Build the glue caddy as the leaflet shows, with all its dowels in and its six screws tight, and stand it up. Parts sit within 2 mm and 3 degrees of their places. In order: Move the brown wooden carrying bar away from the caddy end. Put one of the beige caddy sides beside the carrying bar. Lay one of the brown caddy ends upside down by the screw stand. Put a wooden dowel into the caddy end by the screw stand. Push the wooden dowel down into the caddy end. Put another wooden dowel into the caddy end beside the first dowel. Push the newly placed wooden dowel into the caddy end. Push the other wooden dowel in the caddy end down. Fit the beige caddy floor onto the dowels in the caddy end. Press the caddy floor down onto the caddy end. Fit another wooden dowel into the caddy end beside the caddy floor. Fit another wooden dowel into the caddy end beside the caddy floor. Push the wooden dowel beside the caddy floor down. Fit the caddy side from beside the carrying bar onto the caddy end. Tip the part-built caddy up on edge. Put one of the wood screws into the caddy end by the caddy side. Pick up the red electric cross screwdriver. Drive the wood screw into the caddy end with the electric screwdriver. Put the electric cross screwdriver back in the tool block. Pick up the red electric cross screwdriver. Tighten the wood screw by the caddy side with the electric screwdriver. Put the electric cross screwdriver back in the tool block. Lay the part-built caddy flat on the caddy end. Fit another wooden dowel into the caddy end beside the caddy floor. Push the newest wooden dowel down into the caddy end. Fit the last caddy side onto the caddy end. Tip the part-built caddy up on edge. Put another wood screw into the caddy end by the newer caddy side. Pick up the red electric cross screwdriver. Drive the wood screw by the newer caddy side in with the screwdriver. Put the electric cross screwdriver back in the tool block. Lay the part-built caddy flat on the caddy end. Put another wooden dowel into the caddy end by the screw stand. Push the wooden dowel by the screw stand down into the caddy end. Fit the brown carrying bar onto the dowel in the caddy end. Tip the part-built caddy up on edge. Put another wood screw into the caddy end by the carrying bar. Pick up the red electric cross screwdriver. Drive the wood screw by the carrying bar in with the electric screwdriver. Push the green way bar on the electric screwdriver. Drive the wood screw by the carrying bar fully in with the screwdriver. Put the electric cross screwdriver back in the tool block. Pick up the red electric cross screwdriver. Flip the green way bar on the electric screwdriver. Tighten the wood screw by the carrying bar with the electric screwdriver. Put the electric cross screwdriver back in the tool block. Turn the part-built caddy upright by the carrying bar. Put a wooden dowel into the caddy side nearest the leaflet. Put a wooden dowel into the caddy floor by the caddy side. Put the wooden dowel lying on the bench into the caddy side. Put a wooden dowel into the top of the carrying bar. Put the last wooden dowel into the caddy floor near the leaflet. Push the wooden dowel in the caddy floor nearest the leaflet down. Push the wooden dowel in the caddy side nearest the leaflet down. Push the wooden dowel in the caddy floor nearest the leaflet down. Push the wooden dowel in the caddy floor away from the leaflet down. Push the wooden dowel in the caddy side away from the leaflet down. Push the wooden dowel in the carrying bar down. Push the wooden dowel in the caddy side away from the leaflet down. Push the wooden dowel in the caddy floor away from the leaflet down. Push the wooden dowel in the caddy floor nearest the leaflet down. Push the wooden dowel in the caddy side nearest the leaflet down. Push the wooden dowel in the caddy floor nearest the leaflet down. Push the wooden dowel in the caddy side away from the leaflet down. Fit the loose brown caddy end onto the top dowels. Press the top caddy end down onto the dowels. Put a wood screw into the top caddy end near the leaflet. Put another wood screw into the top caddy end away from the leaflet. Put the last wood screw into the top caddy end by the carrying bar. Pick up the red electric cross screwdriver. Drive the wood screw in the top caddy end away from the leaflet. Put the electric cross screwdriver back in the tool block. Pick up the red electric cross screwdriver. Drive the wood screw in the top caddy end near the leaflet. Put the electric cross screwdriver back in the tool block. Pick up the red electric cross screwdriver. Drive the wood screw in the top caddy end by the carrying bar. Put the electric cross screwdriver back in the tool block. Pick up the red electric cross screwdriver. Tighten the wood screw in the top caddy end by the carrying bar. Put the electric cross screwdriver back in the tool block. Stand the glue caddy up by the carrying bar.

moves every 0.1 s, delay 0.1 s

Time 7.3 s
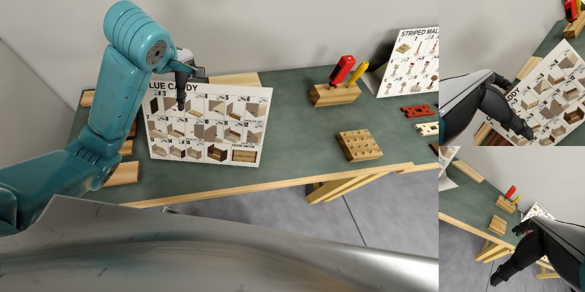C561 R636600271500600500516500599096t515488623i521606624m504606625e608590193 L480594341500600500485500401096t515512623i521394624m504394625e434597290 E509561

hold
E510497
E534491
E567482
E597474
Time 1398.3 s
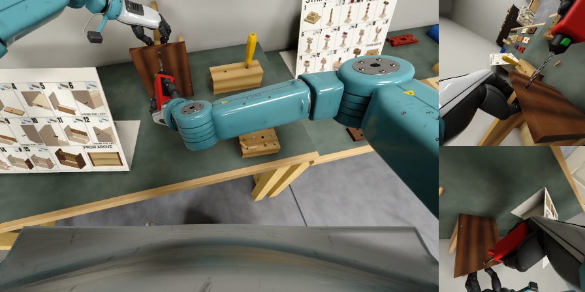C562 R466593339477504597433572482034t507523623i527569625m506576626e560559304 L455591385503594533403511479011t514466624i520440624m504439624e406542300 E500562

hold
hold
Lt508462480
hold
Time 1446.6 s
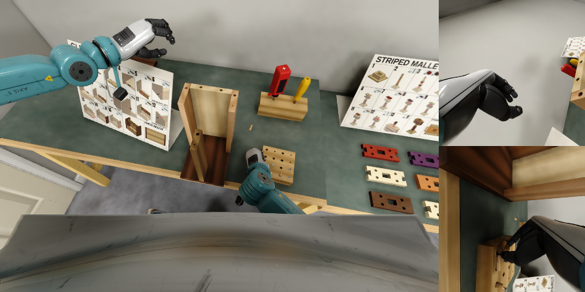C562 R538655313559578520468499595006t515532624i516562625m506544574e568608229 L462580367542565563438571467021t515471624i521435626m504435626e380547279 E500562

hold
hold
Ri499502500
Rt500505500i500496500
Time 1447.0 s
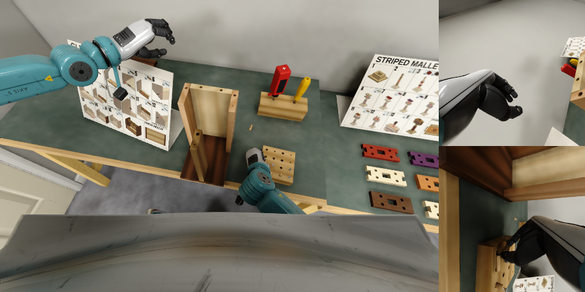C562 R538655313558578520468499595006t515532624i516561625m506544574e568608229 L462580367542565563438571467021t515471624i521435626m504435626e380547279 E500562

hold
hold
Rt500504500i501494500
Rt500504500i501494500
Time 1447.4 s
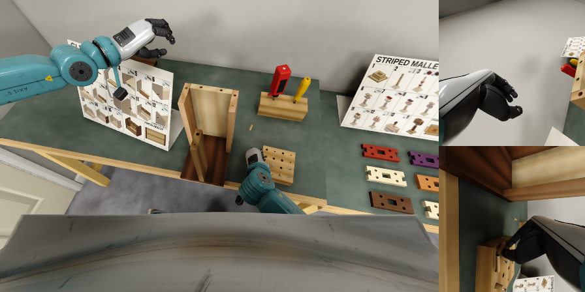C562 R538655313558579521468499595000t515536624i516559626m506544574e568608229 L462580367542565563438572467021t515471624i521435626m504435626e380547279 E500562

Rt500504500i501493499
Rt500501499i501495498
Rt501505498i502491497m500500498
Rt501506498m500500497
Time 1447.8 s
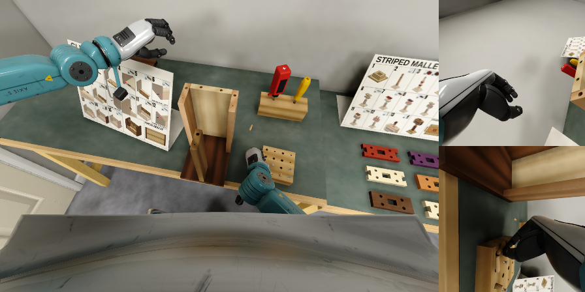C562 R538655313558579521468499595000t515537624i516557626m506544574e568608229 L462580367542565563438571467021t515471624i521435626m504435626e380547279 E500562

Rt501507498m500500497
Rm500500497
R501501498m500500497
R500499498m500500497
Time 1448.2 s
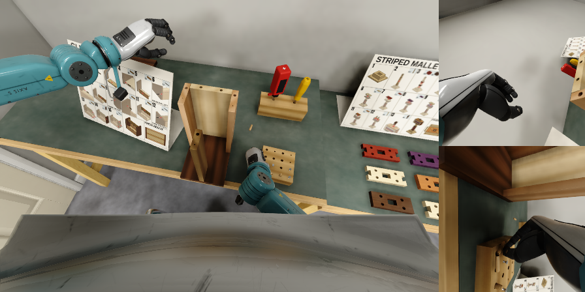C562 R538655313558578521468499595000t515538624i516557626m506544571e568608229 L462580367542565563438571467021t515471624i521435626m504435626e380547279 E500562

R500496499
R499494500t500505499m500500497
R500493500t500503499i500495498
R500492500t500504499m500500499
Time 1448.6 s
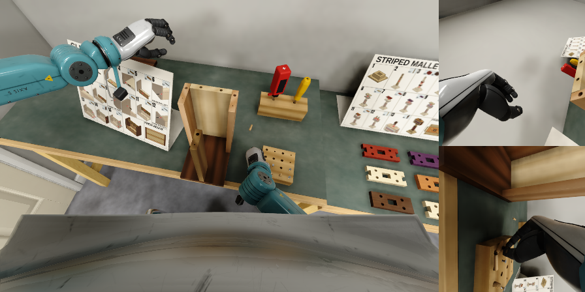C562 R538653313558579520468500595000t515537624i517556626m506544567e568608228 L462580367542565563438571467021t515471624i521435626m504435626e380547279 E500562

R501492499i500496499m500500501
R501492499
R500494500
R500497500
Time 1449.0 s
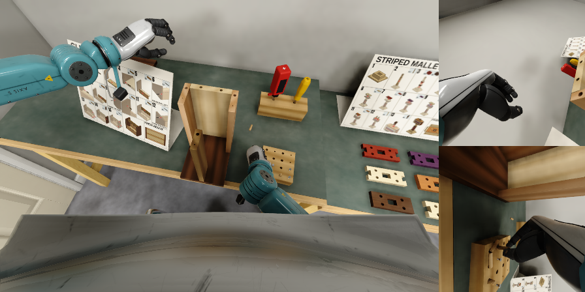C562 R538650313558579520468500595000t515537625i516556626m506544567e568608228 L462580367542565563438571467021t515471624i521435626m504435626e380547279 E500562

hold
hold
hold
R500493500
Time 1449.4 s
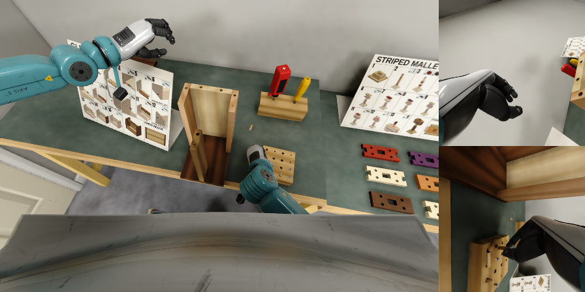C562 R538649313558579520468500595000t515537625i516556626m506544567e568608228 L462580367542565563438571467021t515471624i521435626m504435626e380547279 E500562

R500485500
R499478501
R497473502500499500500
R495472503500495500500e504499508
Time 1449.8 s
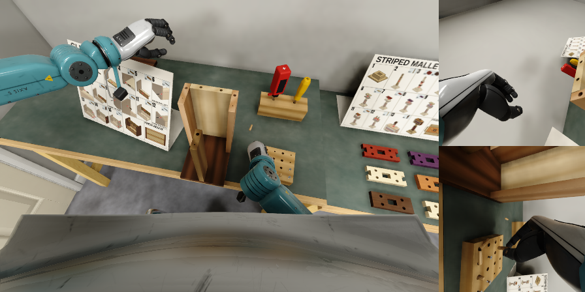C562 R537640313558579521467500594000t515537625i516556626m506544567e568608229 L462580367542565563438571467021t515471624i521435626m504435626e380547279 E500562

R494473503500491500500
R495474503500489500500
R495474504500489500500
R494473504500489500500
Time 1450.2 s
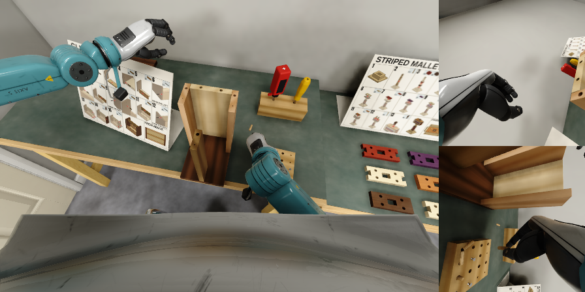C562 R535629315554579529453499588000t515537625i516556626m506544567e572607233 L462580367542565563438571467021t515471624i521435626m504435626e380547279 E500562

R494473504500489500500
R495474505500489500500
R495476505500490500500
R494475505500490500500
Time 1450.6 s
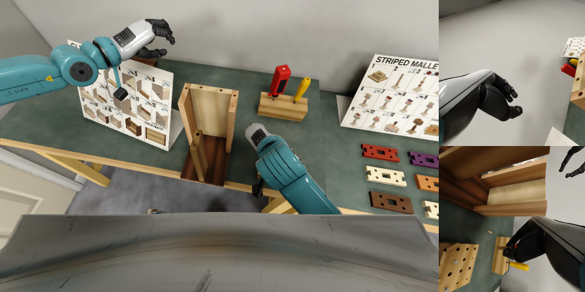C562 R532618317549579538440499580000t515537625i516556626m506544567e574606238 L462580367542565563438571467021t515471624i521435626m504435626e380547279 E500562

R492474504500489500500
R489474505499490500500
R486474507500492500500
R483474510500493500500
